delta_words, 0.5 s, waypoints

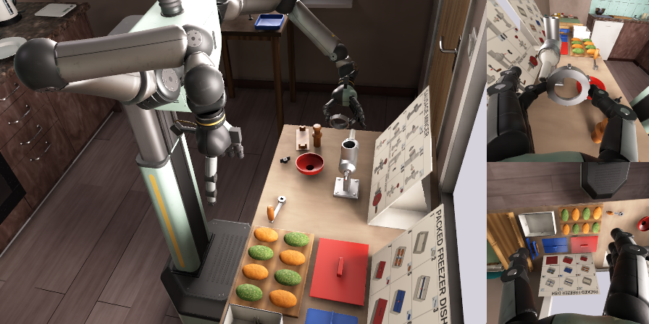R -125 679 713, 0 100 0, 25 0 97, 126, tips 0 -75 145, 23 74 147, 0 74 147, -23 74 147. L 235 998 1275, -28 28 -92, -96 1 29, 61, tips 0 40 145, 23 -78 145, 0 -38 146, -23 -84 143. Base. Camera 1154, -8 67 74, 99 11 0

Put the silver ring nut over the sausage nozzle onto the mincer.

R left 1 tipaway 0 L right 43 down 14 near 33 tipnear 3 ccw 6 tipleft 41 close 15t500476495i500499500m500535490r500495497 B500500500
